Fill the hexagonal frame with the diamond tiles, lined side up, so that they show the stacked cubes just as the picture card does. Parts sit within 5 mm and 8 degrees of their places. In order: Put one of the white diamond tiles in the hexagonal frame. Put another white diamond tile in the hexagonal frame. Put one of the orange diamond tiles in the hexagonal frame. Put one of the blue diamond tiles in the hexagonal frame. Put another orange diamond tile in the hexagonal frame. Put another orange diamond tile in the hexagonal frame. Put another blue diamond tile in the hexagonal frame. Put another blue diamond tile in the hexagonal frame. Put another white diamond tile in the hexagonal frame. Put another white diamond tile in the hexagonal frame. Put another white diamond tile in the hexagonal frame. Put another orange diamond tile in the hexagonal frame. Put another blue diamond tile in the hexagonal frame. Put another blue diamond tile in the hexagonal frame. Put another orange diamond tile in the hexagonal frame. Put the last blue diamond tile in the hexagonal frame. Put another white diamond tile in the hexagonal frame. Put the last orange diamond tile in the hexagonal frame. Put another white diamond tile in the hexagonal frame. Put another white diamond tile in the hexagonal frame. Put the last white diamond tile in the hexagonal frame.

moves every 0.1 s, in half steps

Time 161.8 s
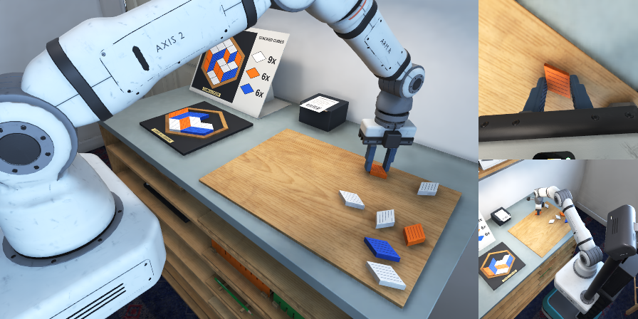C532 R591612406500600500600500492034e520502373

R500500500500500500497
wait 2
R500494500
R500486500500500500497
R498472500
R495460503
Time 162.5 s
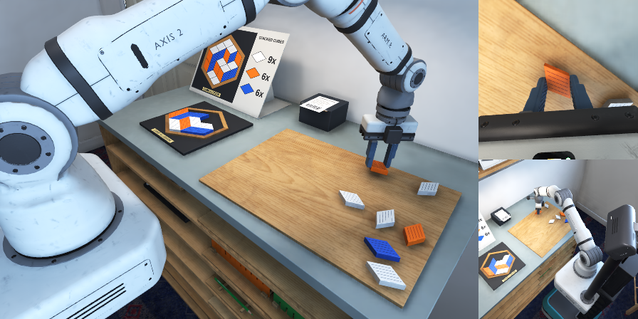C532 R590608406500600500600500492033e520500373

R478456513500504500500
R458458525500508500500
R439468540500510500500
R425480551500512500500
R418492555500514500500
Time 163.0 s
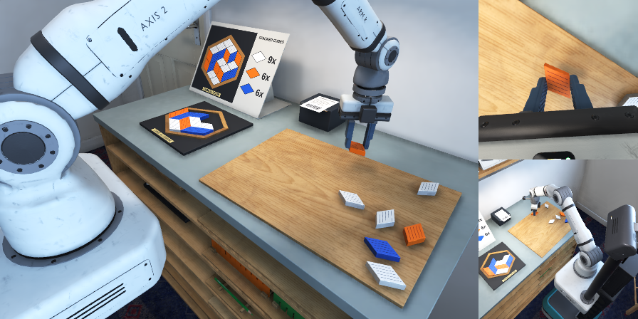C532 R576599416501600500599499483033e511489376

R414498556500514500500
R412500556500516500500
R414500556500516502500
R413498554500518502500
R413500554500518500500
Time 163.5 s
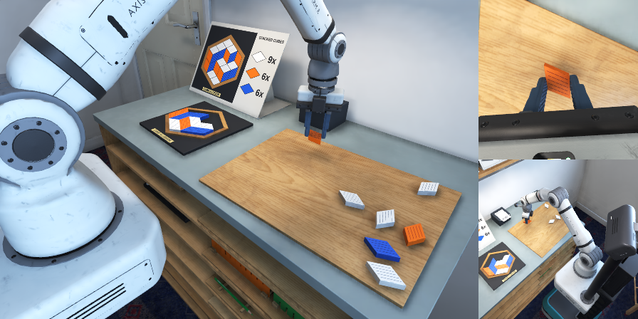C532 R553599431501600500595499468033e499482384

R412498556500518500500
R412498556500518502500
R413498554500520502500
R413498554500520500500
R412498556500518500500
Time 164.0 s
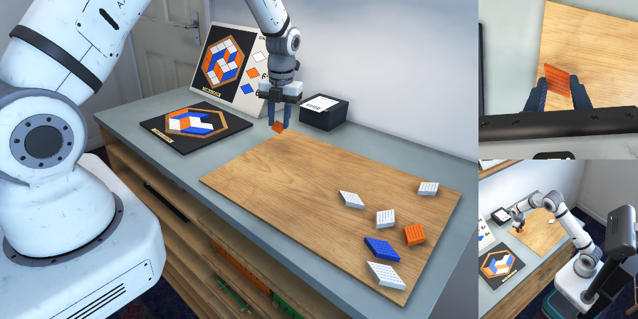C532 R529599447501600499587499451033e487478393

R412500556500518500500
R414502556500520502500
R416500555500518502500
R416500555502518500500
R413500554502518500500
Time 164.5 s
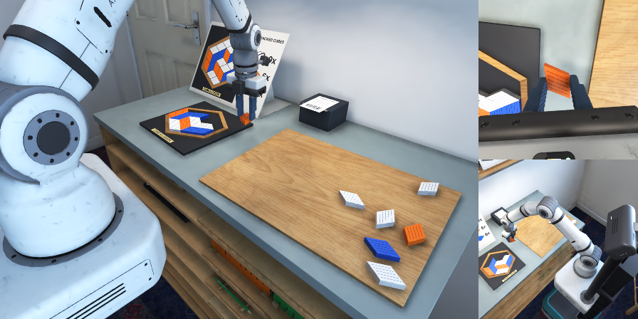C532 R509599461501600500579499438033e475478401

R411500554500516502500
R416500555500514502500
R421500552500514500500
R428500544500512500500
R437502540500510500500
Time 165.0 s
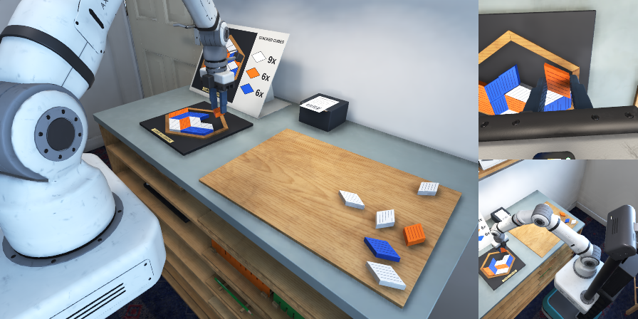C532 R485600476501600499569499427033e463481408

R445508537500508502500
R453512531500506502500
R462516523502504500500
R473518516502504500500
R484520510
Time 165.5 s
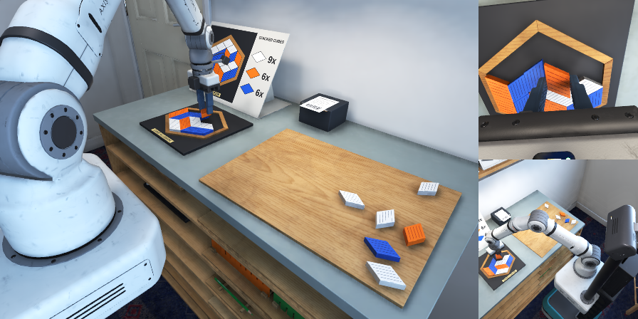C532 R475604483500600500565499424033e458485413

R493516506
R496512501
hold
R500500500
hold
hold
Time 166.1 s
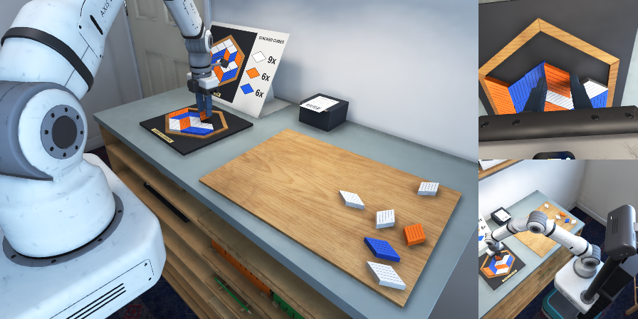C532 R474606483500600500565500424033e457487415

R500502500
R500504502
R502506502
R502508502
R500512500
